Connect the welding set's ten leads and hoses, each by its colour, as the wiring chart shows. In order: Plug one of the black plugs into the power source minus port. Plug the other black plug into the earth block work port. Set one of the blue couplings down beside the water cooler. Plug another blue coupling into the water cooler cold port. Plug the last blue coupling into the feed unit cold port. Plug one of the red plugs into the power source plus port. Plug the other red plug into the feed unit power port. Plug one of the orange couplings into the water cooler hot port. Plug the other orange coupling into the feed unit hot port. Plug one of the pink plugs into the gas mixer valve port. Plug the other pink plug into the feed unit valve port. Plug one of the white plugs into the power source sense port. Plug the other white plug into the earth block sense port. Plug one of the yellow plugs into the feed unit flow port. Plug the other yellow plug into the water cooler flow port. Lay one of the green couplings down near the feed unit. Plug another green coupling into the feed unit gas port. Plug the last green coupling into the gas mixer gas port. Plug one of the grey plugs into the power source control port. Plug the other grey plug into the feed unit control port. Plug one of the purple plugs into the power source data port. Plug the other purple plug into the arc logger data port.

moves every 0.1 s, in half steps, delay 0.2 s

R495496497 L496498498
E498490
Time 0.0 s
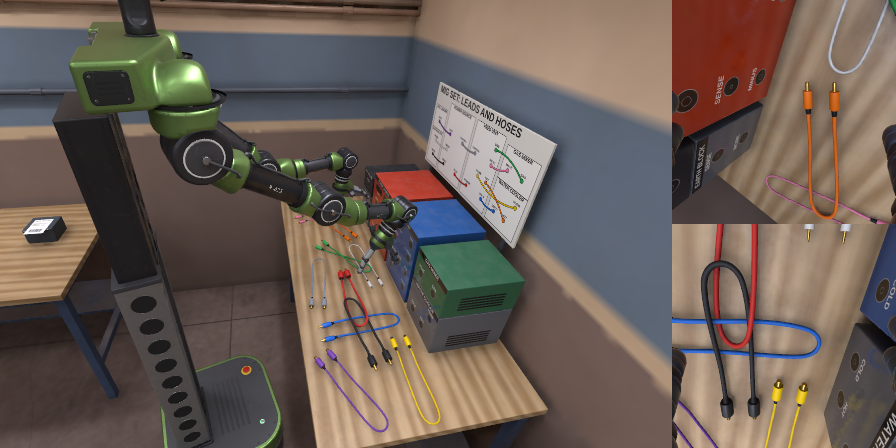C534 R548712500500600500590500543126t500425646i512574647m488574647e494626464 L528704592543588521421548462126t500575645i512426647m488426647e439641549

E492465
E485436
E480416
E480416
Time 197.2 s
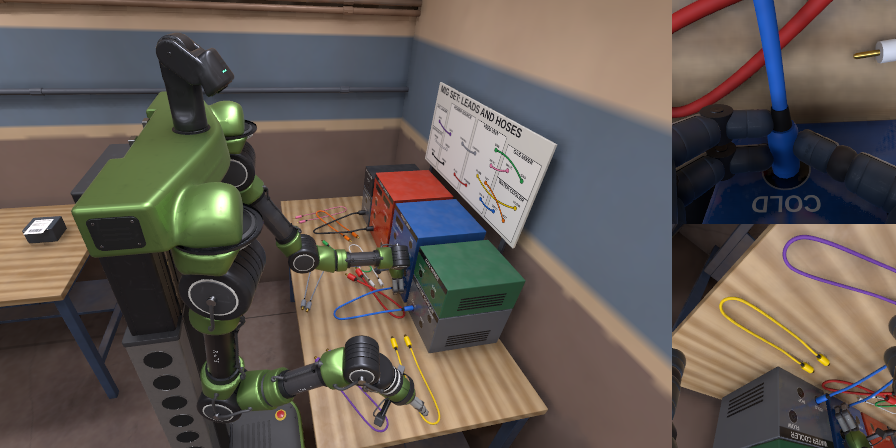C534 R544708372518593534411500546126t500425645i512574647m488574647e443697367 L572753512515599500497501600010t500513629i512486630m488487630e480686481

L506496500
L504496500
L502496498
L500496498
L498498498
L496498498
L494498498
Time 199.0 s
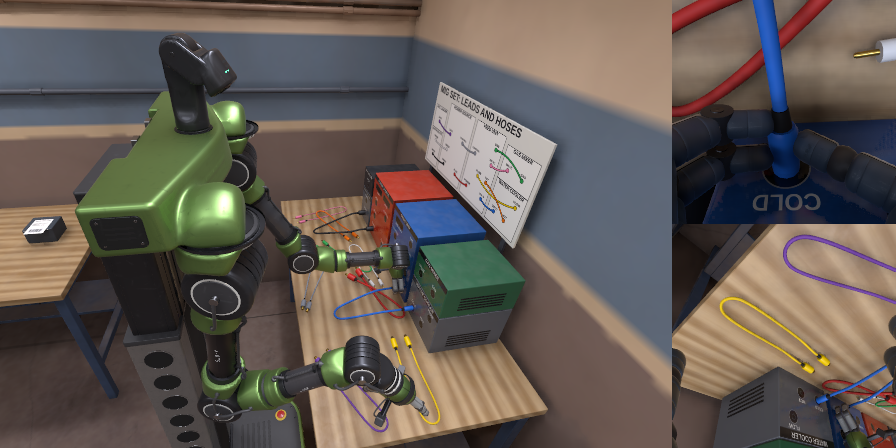C534 R544708372517593534411500546126t500425645i512574647m488574647e442697367 L572753512516599500497501600010t500514629i512486630m488487630e479686481

Lt500487493i500515490
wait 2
Lt500491495i500511493m500510494
Lt500497499i500503499m500503499
Lt500501500i500499500m500499500
Lt500502500i500498500m500498500
Lt500503500i500497500m500496500
Lt500504500i500496500m500495500
Lt500507500i500494500m500494500
Lt500505500i500496500
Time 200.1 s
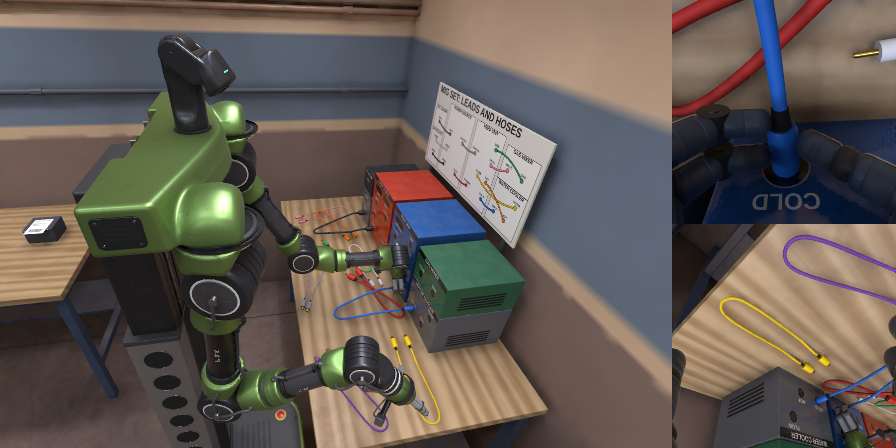C534 R544708372517593534411500546126t500425645i512574647m488574647e442697367 L572752512515599500497501600016t500517629i512483631m488485630e479686481

hold
hold
hold
hold
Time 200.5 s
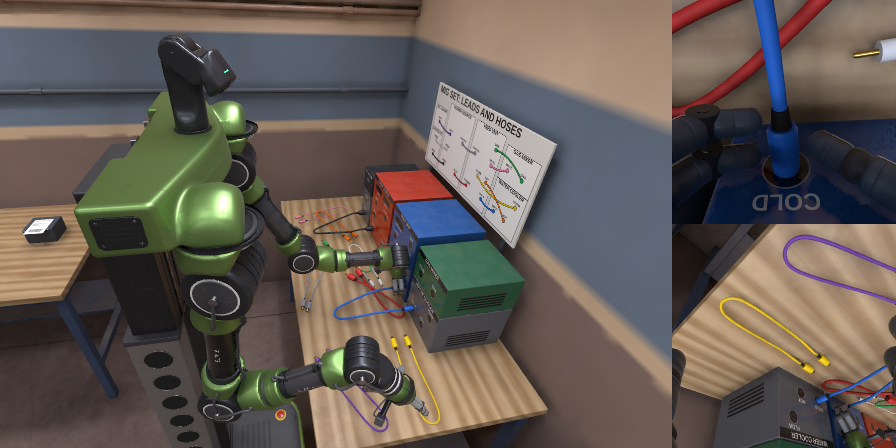C534 R544708372517593534411500546126t500425645i512574647m488574647e442697367 L572753512515599500497501600026t500522629i512479631m488480630e479686481

L492490498
L486480497502500498500t500501500i500499500m500498500
L478460495502500496500
L472440498502500494500t500503500i500497500m500496500
L456430506502502494500i500497500
L439426517500504494500t500504500i500496500m500496500
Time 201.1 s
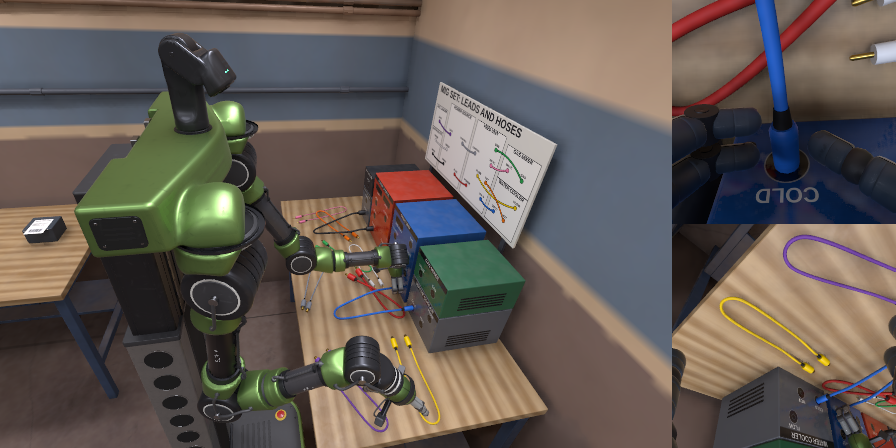C534 R544708372517593534411500546126t500425645i512574647m488574647e442697367 L570749512517599500497500600028t500523629i512478631m488478630e475688481

L426432530500508496500t500504500i500496500m500496500
L418438536500510498500t500504500i500496500m500496500
L414446541500512498500t500505500i500495500m500496500
L410450545500512498500m500496500
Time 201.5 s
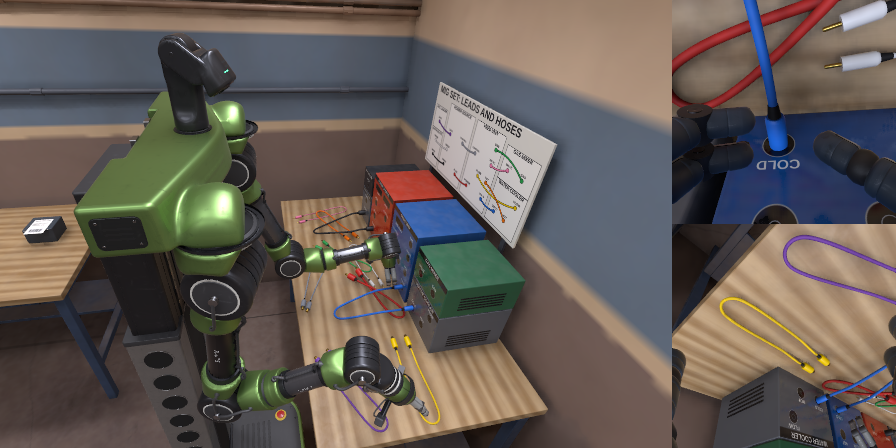C534 R544708372517592534411500546126t500425645i512574647m488574647e442697367 L561738515520598500500500600036t500527629i512474631m488474630e464693480

L408456547500512498500t500504500i500496500m500496500
L405460549500514500500t500504502i500496501m500496502
L405466551500514500500
L403470553500516500500t500503503i500497503m500497503
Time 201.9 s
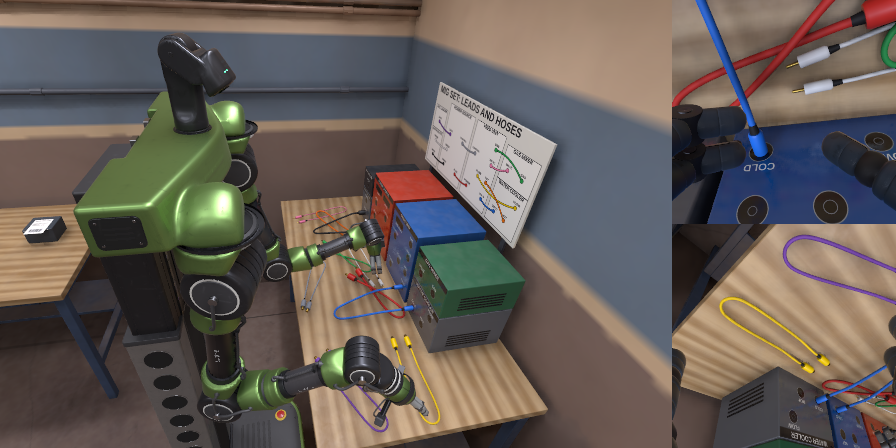C534 R544708372517592534411500546126t500425645i512574647m488574647e442697367 L547730522521598499507500600045t500532629i512470631m488469630e452696480

L403474555502516500500i500498502
L403476557502516500500t500502503i500497503m500498503
L403476555502516500500
L403476555500516500500t500502503i500498503m500498503
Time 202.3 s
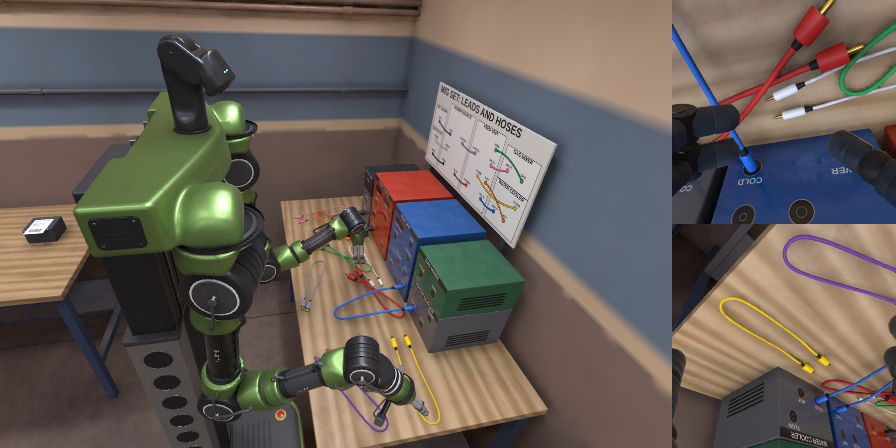C534 R544708372517592534411500546126t500425645i512574647m488574647e443697367 L532725530521598497515500599053t500535632i512466633m488466633e442698479

L405476553500516500500
L405476553500516502500t500502503i500498503m500498503
L413478551502516502500
L420480546502514500500i500499502m500499502
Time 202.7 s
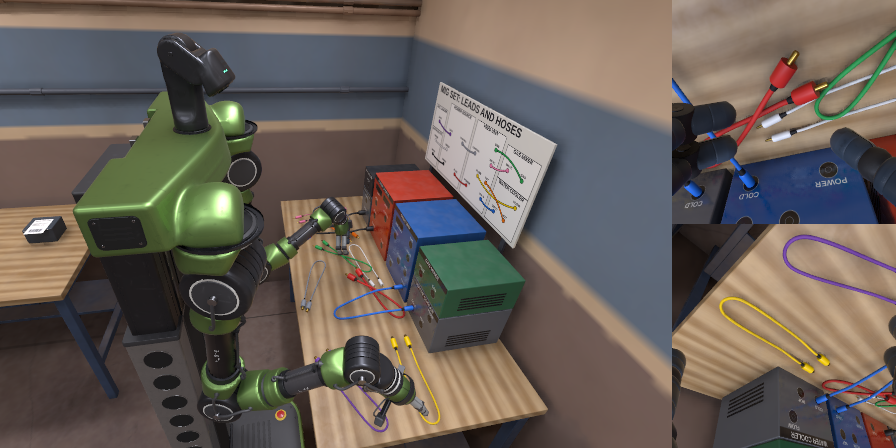C534 R544708372517592534411500546126t500425645i512574647m488574647e443697367 L516722539521598495524500597057t500538635i512463636m488464636e436698476

L438484535502510500500
L455488522500506500500
L475492511
hold
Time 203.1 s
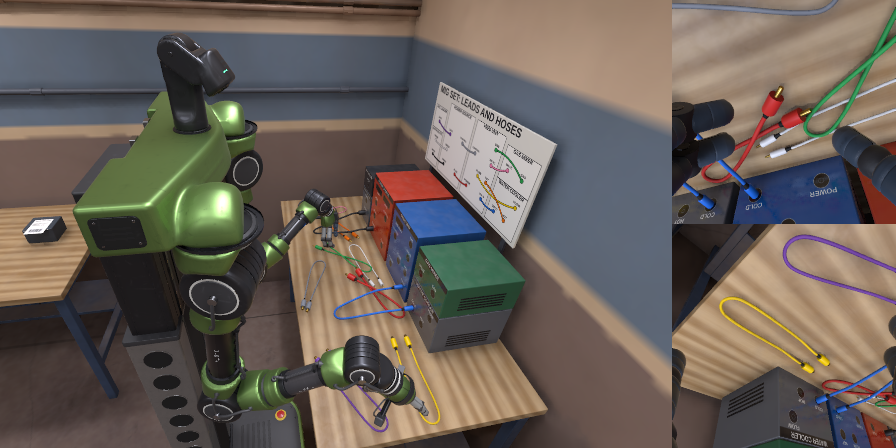C534 R544708372517593534411500546126t500425645i512574647m488574647e443697367 L505719546520598494531499595060t500539637i512462639m488462639e434698474

L494498502
hold
hold
hold
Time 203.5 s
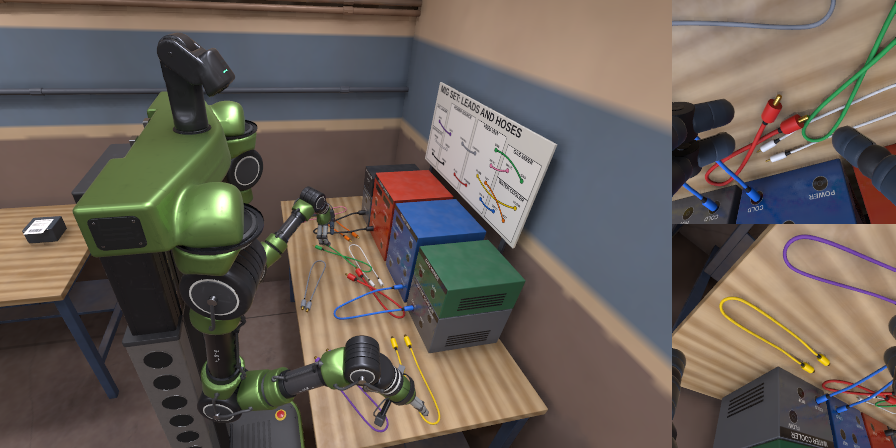C534 R544708372517593534411500546126t500425645i512574647m488574647e443697367 L502718547520598493532500595060t500539637i512462639m488462639e434698474

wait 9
B500501500
B500509500
B499523499
B499538499
B499546499
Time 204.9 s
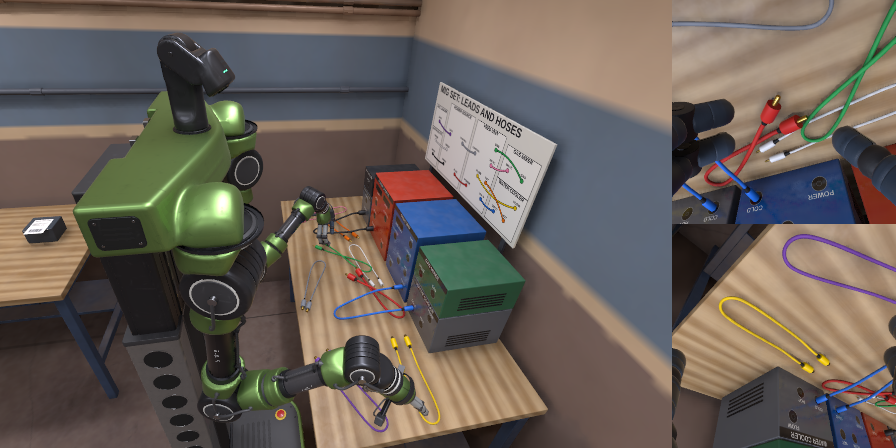C534 R544708373517592534411500546126t500425645i512574647m488574647e442697371 L502718549520598494532499595060t500539637i512462639m488462639e433698479

B499546499
B499538499
B499525500
hold
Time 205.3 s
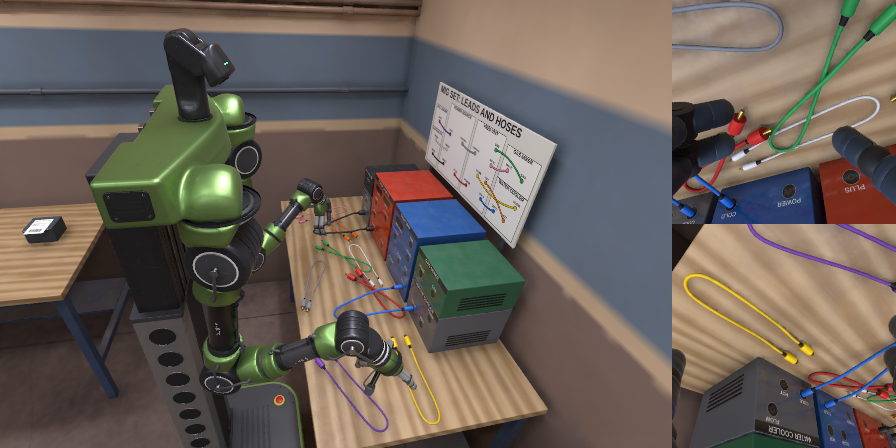C534 R539708394518593533411500546126t500425645i512574647m488574647e437697390 L498719570520598493532500595060t500539637i512462639m488462639e429698497

hold
hold
hold
hold
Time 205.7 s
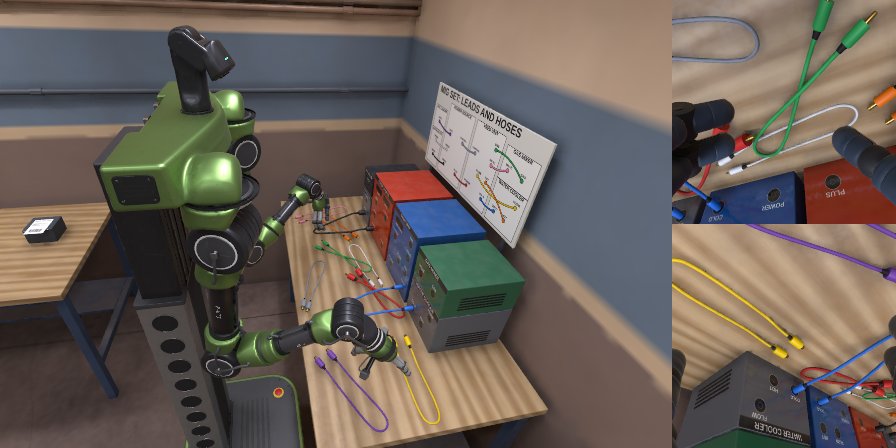C534 R538708396518592534411500547126t500425645i512574647m488574647e437697392 L497718571520598494532500595060t500539637i512462639m488462639e428698499

hold
L496500502500502500500
L498498496
hold
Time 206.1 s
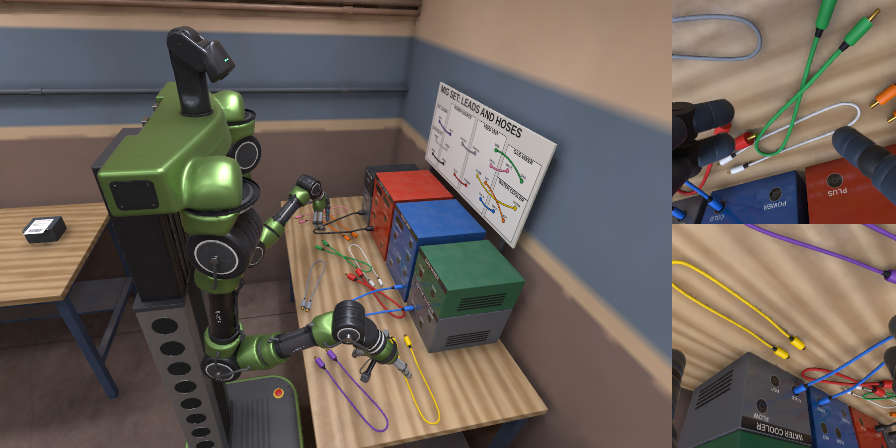C534 R538708397518593533411500546126t500425645i512574647m488574647e437697392 L497718573520598493532500595060t500539637i512462639m488462639e429698499

hold
hold
hold
R497500510500496500500t500501500i500499500m500499500
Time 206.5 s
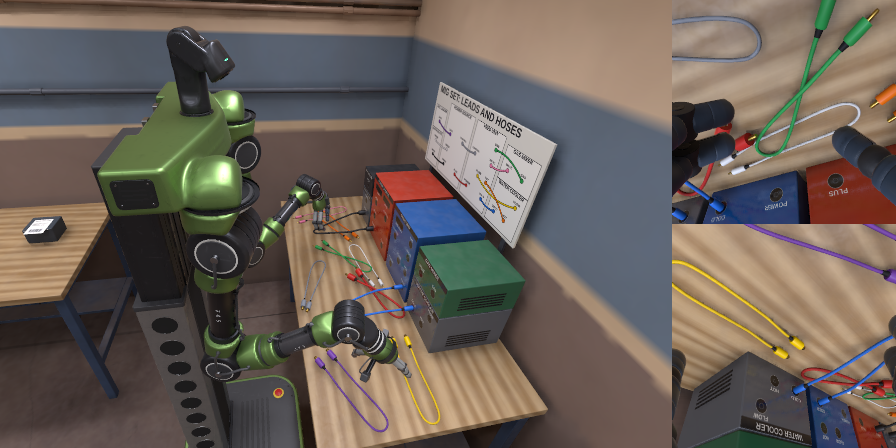C534 R538708396518592534411500546126t500425645i512574647m488574647e437697392 L497718572520598494533500594060t500539637i512462639m488462639e428698499

R495502520500492498500t500503500i500497500m500497500
R494506542498484498500t500505502i500496501m500496501
R494510564498476496500t500503500i500497500m500498500
R493514587498466494500t500502500i500499500
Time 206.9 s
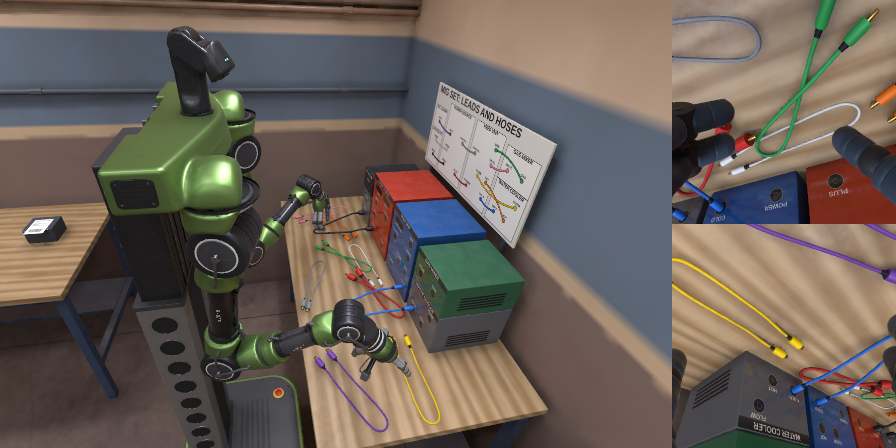C534 R538708398517593534410500544126t500427646i512572647m488572647e436697392 L497718572520598493533500594060t500539637i512462639m488462639e428698499

R490516603498462494500t500508502i500494502m500494502
R490518613498458492500t500501499i500498499m500498499
R489520617498458492500t500503499i500497499m500493499
R489520619500458492500m500494498
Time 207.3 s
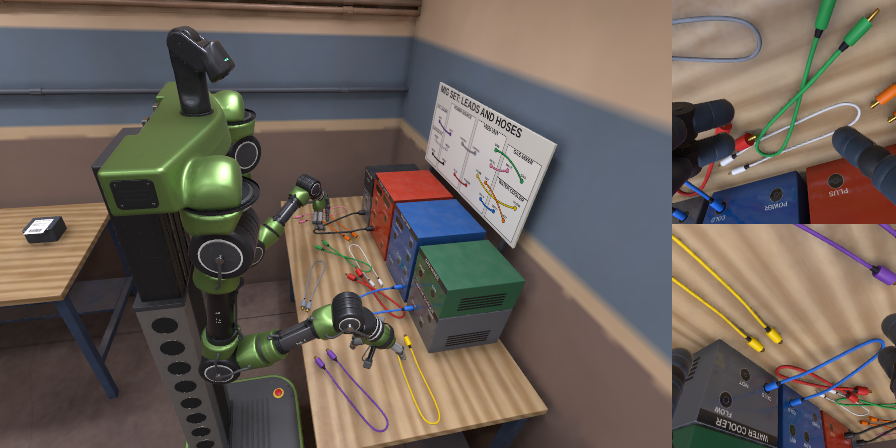C534 R537711412513593535404503527119t500432647i512568648m488568648e435697389 L497718572520598494533500594060t500539637i512462639m488462639e428698499

R491518619500458492500t500506499i500494499m500495499
R491518619502458492500t500504500i500495500m500496500
R491518617501460490500t500508500i500492500m500495500
R491518617501462490500t500505500m500495500
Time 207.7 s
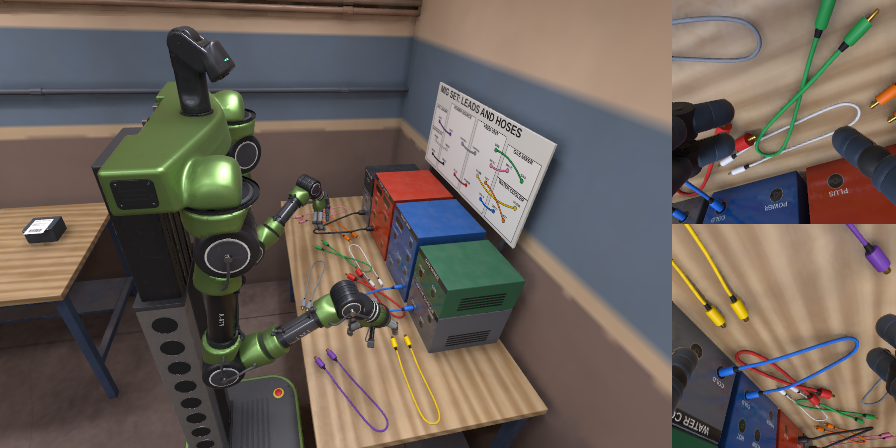C534 R536714431509593536400508504109t500436646i512563646m488561646e438697387 L497718572520598494533500594060t500539637i512462639m488462639e428698499

R491518617501464490500t500508500i500495500m500495500
R493518619502464492500t500505500i500495500m500495500
R493520619502466492500t500505500i500495500m500495500
R493520619502468492500t500505500i500495500m500495500
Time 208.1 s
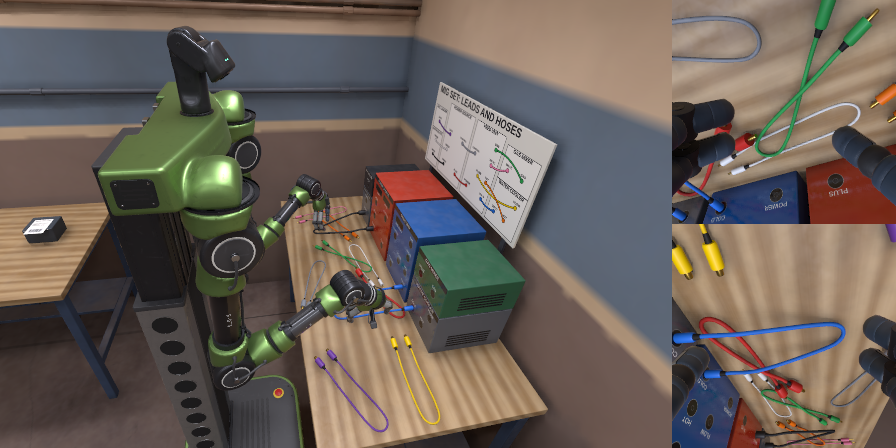C534 R534717450506593537402513484096t500443646i512557646m488556646e444698388 L497718572520598494533500594060t500539637i512462639m488462639e428698499

R491520619502470492500t500505500i500494500m500495500
R491520619504470492500t500505500i500494500m500495500
R489520617504472492500t500505500i500494500m500495500
R489524617502472492500t500505500i500494500m500495500
